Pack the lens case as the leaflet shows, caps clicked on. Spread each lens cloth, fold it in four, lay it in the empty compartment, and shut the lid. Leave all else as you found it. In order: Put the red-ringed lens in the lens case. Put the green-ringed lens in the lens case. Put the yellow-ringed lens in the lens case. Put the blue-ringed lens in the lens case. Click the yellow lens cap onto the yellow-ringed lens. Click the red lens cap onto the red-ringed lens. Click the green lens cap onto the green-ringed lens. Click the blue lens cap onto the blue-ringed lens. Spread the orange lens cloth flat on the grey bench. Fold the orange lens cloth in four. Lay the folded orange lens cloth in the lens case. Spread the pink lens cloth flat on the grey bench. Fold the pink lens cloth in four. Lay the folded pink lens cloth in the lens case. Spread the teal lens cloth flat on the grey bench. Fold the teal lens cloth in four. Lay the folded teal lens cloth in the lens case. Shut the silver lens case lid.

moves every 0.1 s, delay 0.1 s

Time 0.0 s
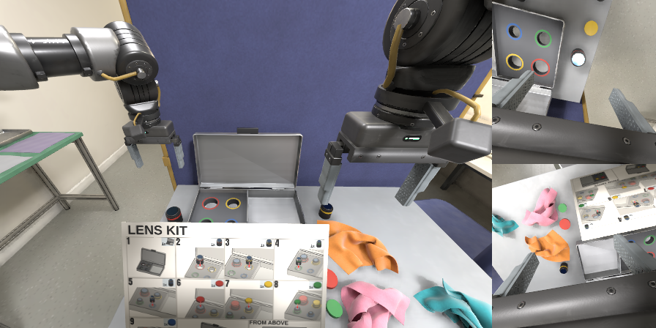C533 R544550301500600500400500502110e605486283 L438576362500600500400500502110e406504309 E501534

hold
E500510
E499533
E497560
E496576
E497570
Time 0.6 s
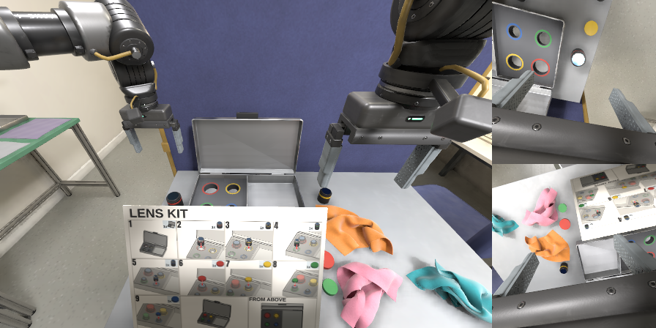C542 R544547303500600500400500502110e604483285 L438573363500600500400500502110e406501311 E501543

hold
hold
hold
hold
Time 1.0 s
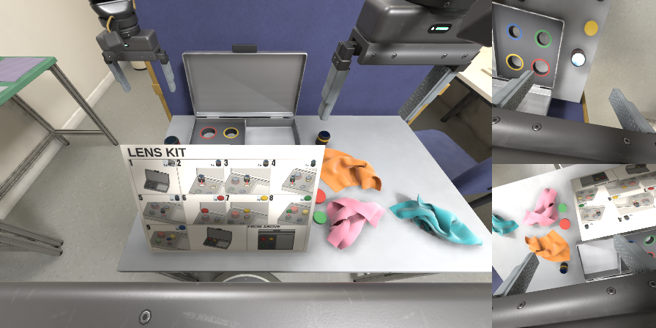C553 R543543306500600500400500501110e604479288 L437569366500600500400500501110e405497313 E500554

hold
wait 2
L500502500500504500500
L500504500500508500497e500497498
L499507500500513500500e501494496
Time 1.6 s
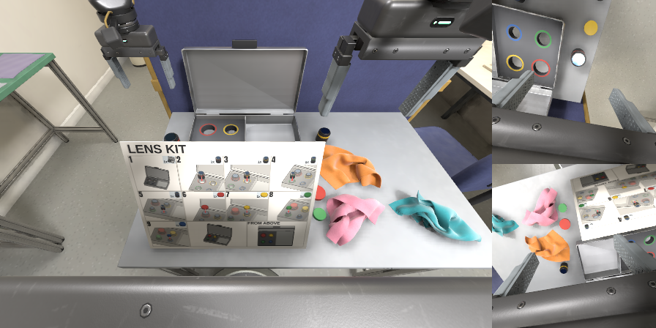C554 R543543307500600500400500501110e604479288 L437570366500600500400500506107e405497313 E500554

L499508500500517500497e502492495
L499509500500519500500e501496497
L499509500500519500500
L499509501500519500500
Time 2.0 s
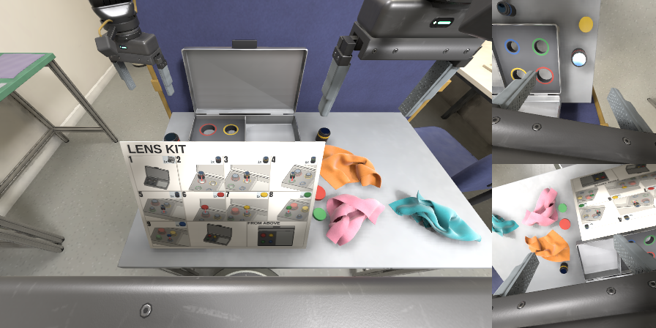C554 R543543307500600500400500501110e604479289 L436573366500600500404500529104e406495312 E500554

L499510501500520500496
L499510500500520500500
L499509500500519500500
L498509500500519500500
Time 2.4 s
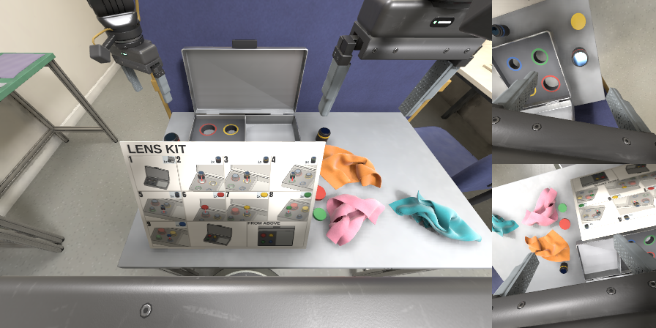C554 R543543307500600500400500501110e604479288 L436577366500600500415500553100e405496312 E500554

L498509500500519500496
L498510500500520500500
L499510501500519500497
L499510501500519500500
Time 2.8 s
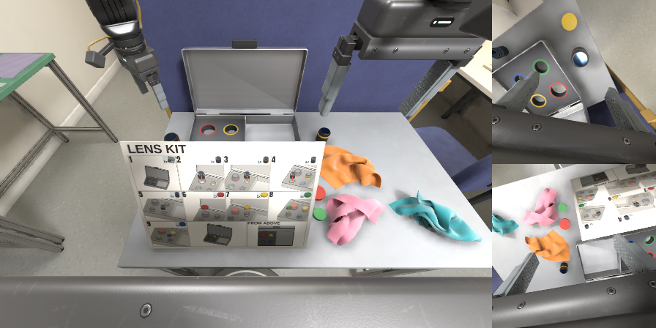C554 R543543307500600500400500501110e604479288 L435581366500600500432500574093e405498313 E500554

L499509500500519500500
L499509500500520500500
L499509500500520500496
L498510500500519500500e495506502
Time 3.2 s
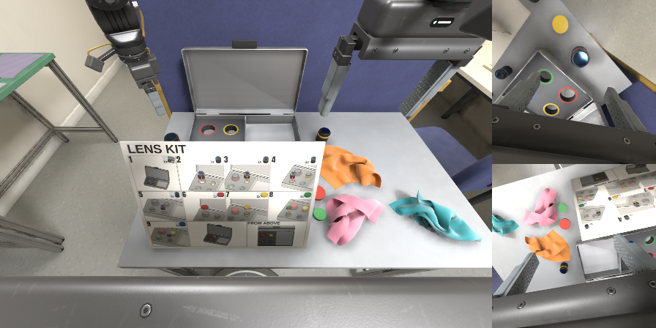C554 R543543307500600500400500501110e604479288 L435584366500600499454500589089e405499313 E500554

L498509500501519500500e493509503
L499509501500519500500
L499509501500519500496
L499509501500520500500
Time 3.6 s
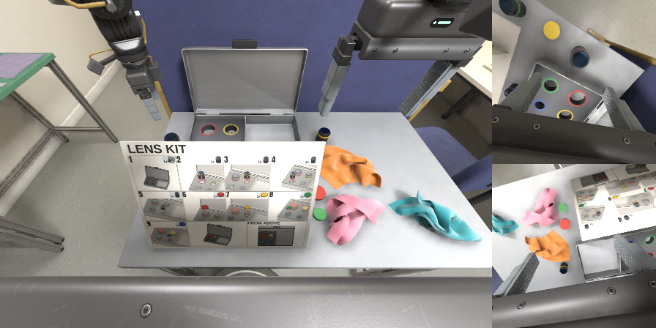C554 R544543307500600500400500501110e604479288 L435587367500600500475500597085e403501314 E500554

L499510500500520500500e494509503
L499510500500519500500
L499510500500519500495
L499509501500519500500e497507502
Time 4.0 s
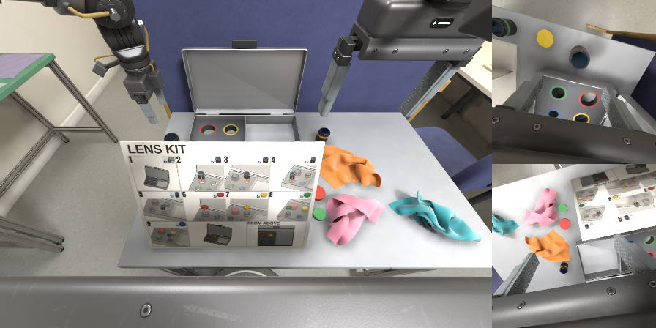C554 R544543307500600500400500501110e604479288 L434592367500600500505500600080e402504316 E500554

L499509500500519500500e495510503
L499507500500515500500
L499504500500510500500
hold
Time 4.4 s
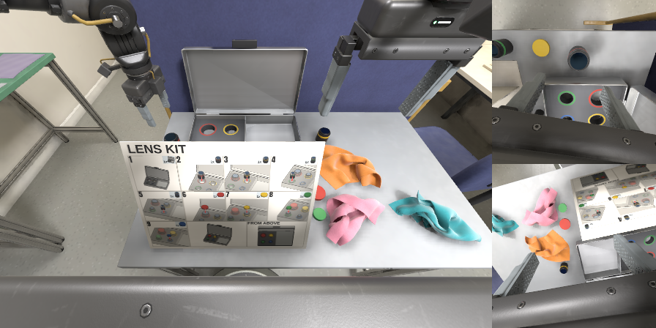C554 R543543307500600500400500501110e604479288 L434595367500600500526500597080e401507317 E500554

L500501499
hold
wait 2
L500507502500500500503
L499514503500500500496
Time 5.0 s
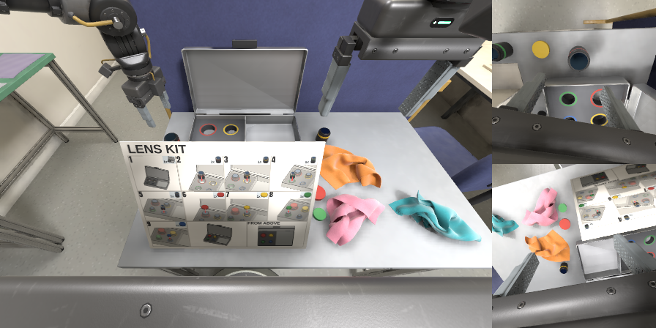C554 R543543307500600500400500501110e604479288 L434595367500600500527500596080e401507317 E500554

L498523505
L498528506500500500493
L498534505
L498536503
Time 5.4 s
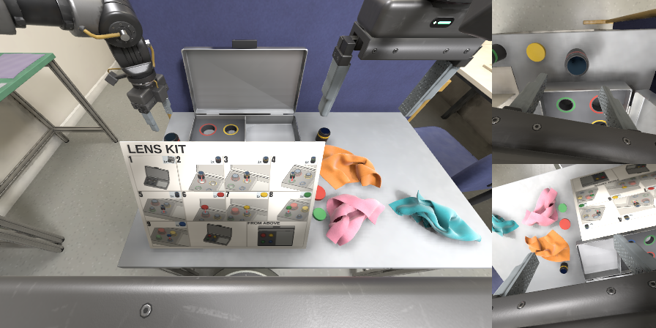C554 R543543307500600500400500501110e604479288 L433603369500600500527501596075e401512319 E500554

L499537502e493533509
L500537501e493534508
L500535500
L499530501
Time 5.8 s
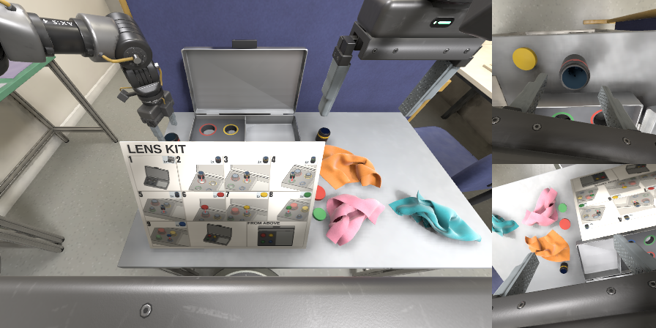C554 R543543307500600500400500501110e604479288 L433617369500600499527501596075e400523323 E500554

L500523500
L501516500
L501508499
L500503500
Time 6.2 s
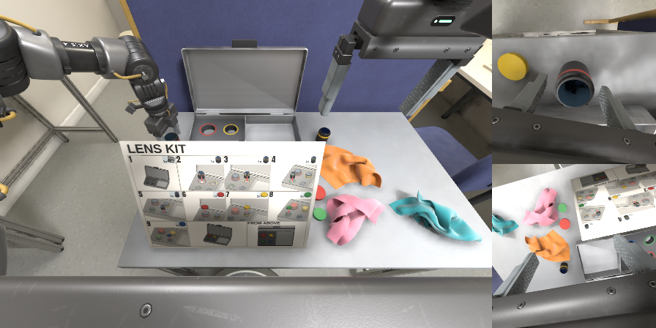C554 R543543307500600500400500501110e604479288 L433627370500600499527501596075e400530325 E500554

hold
hold
hold
L500500500500500500460
L500500500500500500460
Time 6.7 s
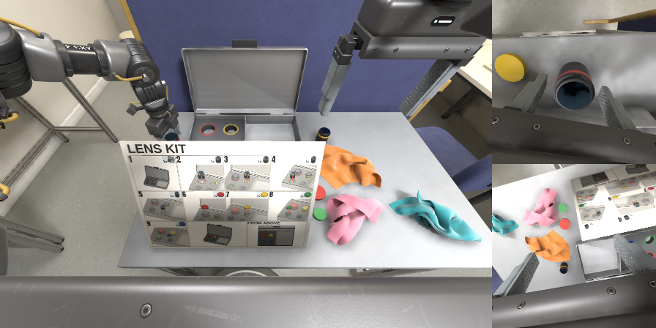C554 R543543307500600500400500501110e604479288 L433627370500600500527500596075e400531325 E500554

L500500500500500500460
L500500499500500500460
L500499499500500500460
L500499500500500500490
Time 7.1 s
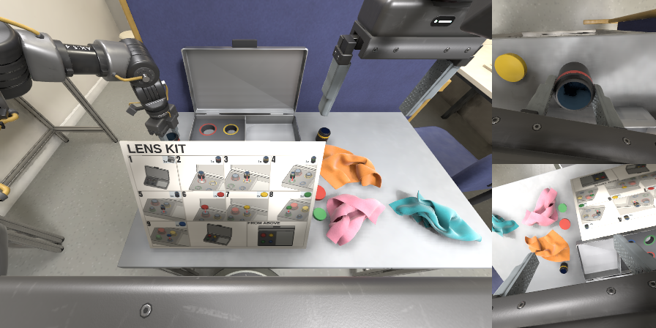C554 R543543307500600500400500501110e604479288 L433627369500600500527500596051e400531325 E500554

L500499500500500500490
L500500500500500500490
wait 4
L500491500500499500500
L500481499500498500500
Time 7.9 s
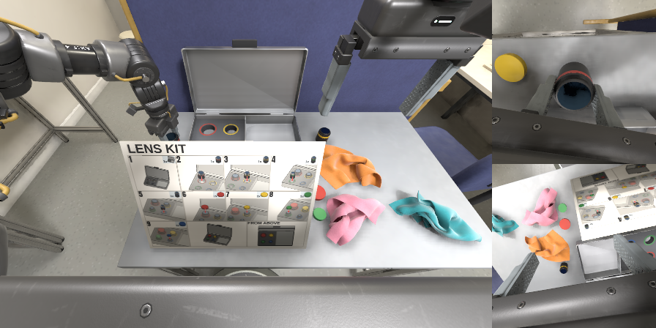C554 R543543307500600500400500501110e604479288 L433627370500600500527500596051e400531325 E500554

L500467500500496500500
L500460500500495500500
L501458501500494500500
L502463501500493500500
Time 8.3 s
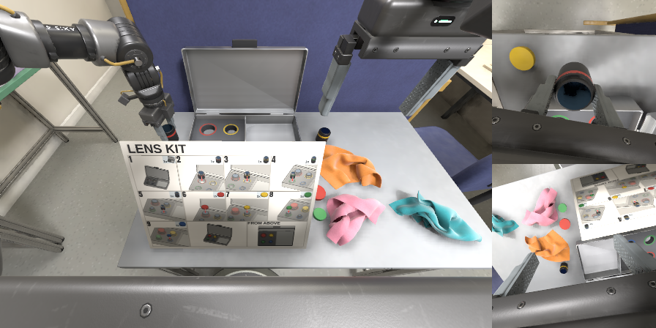C554 R543543307500600500400500501110e604479288 L433615370500600500522500598051e399525323 E500554

L504474502500489500500
L506484502500484500500e506490499
L508492502500481500500
L509496503500480500500
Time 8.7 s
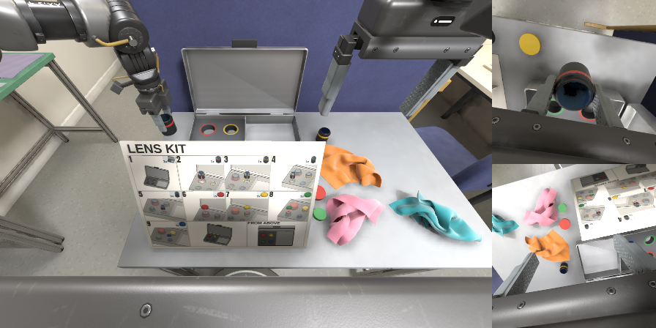C554 R543543307500600500400500501110e604479288 L434606370500600500505500600051e400519322 E500554

L509498503500481500500
L509499503500480500500
L509499503500480500500e508499503
L509498503500480500500e510495502
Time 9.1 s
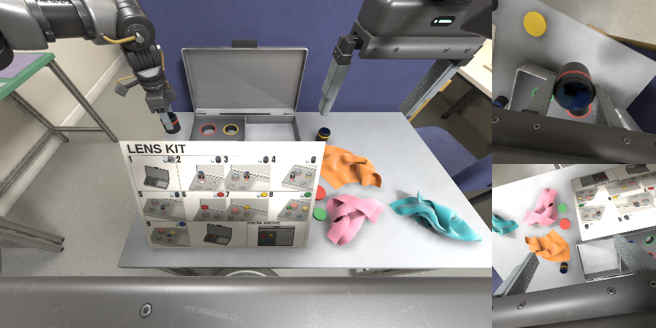C554 R543543307500600500400500501110e604479288 L438605372500600500475500597051e404520323 E500554

L509498503500481500500e510496502
L509498503500481500500
L509499503500480500500
L509498503500480500500e509499503
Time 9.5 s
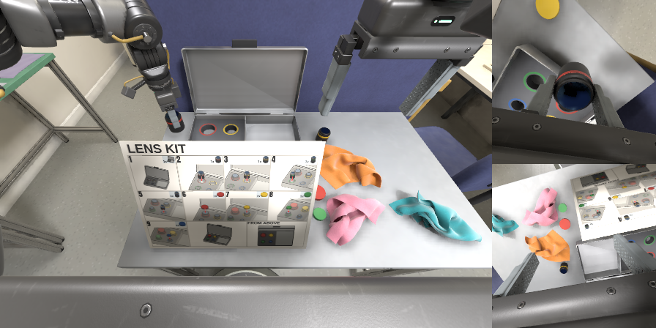C554 R543543307500600500400500501110e604479288 L441605373500600500453500588051e406519324 E500554

L509498503500480500500e510496502
L509497503500481500500e510496502
L509498503500481500500e508500502
L509498502500481500500
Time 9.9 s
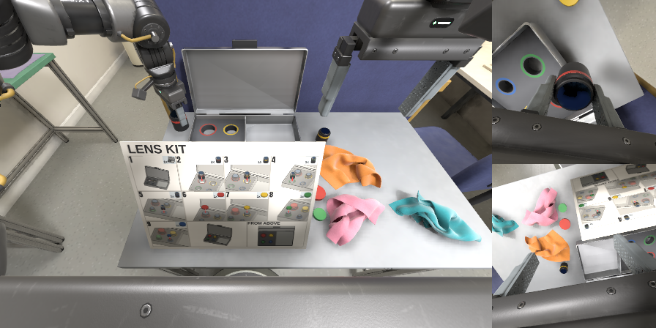C554 R543543307500600500400500501110e604479289 L445605374500600500429500571051e411519325 E500554

L509498503500480500500
L509498503500480500500e509500502
L510498504500480500500e512497502
L511498505501480500500e512498502
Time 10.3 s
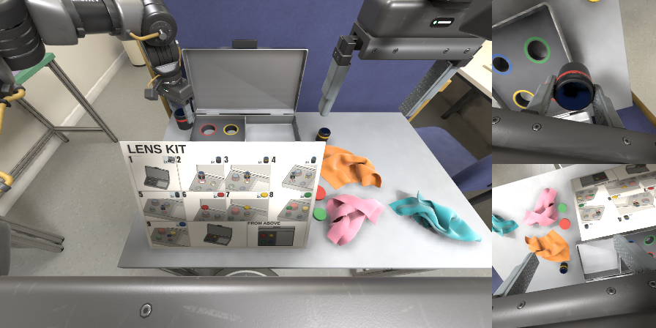C554 R544543307500600500400500501110e604479288 L449604375500600499413500549051e415519326 E500554

L514499508501481500500e515502504
L517501511500481500500
L520503515500480500500
L523505517500480500500
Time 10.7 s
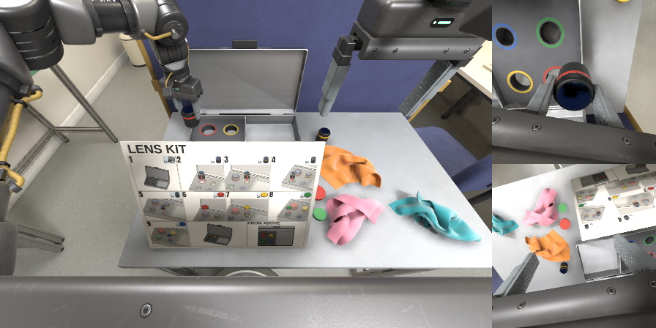C554 R544543307500600500400500501110e604479288 L455605379500600500403500524051e423521329 E500554

L523508516500481500500e534512506
L520513514500483500500
L514522510501489500500
L508529507
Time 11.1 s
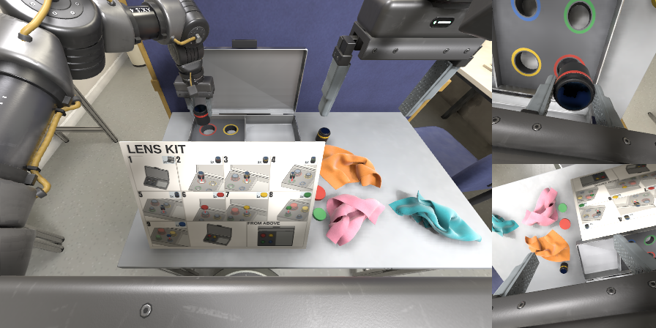C554 R543543307500600500400500501110e604479288 L463610385500600500400500502051e435527331 E500554

L502528503
L500520501
L500510500
hold
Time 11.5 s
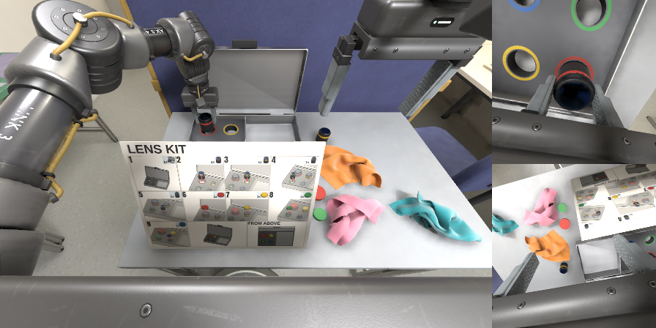C554 R544543307500600500400500501110e604479288 L464618386500600500400500501051e436533332 E500554

hold
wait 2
L500500500
L500501500
L500504500
